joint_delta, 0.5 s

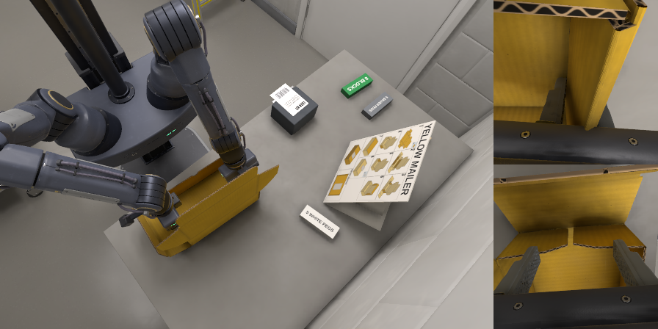R joints -3 42 21 105 -42 52 -38, 432 -85 86, -1 0 -100, -100 1 1, 81. L joints -36 50 -36 119 -9 1 19, 466 163 21, 36 6 -93, 1 100 7, 20. Torso joints 510. Base. Camera 730 -33 964, -31 23 -92, 59 80 0

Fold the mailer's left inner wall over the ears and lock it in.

R502508497494501501498501 L513523504507498455498498 T497 B500500500
